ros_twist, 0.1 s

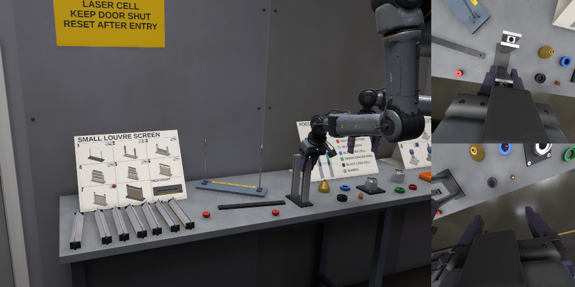R 388 58 234, 0 0 -100, 0 -100 0, 94. L 423 276 162, 37 6 -93, 17 -99 0, 32. Base. Camera -922 941 643, 94 -20 -26, -21 -98 2

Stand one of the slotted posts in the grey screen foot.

right_twist: {linear: {x: 0.000, y: 0.000, z: 0.000}, angular: {x: 0.00, y: 0.00, z: 0.00}}
right_gripper: {position: 0.094}
left_twist: {linear: {x: -0.003, y: -0.003, z: 0.183}, angular: {x: 0.12, y: 0.03, z: 0.09}}
left_gripper: {position: 0.016}
cmd_vel: {linear: {x: 0.000, y: 0.000}, angular: {z: 0.00}}
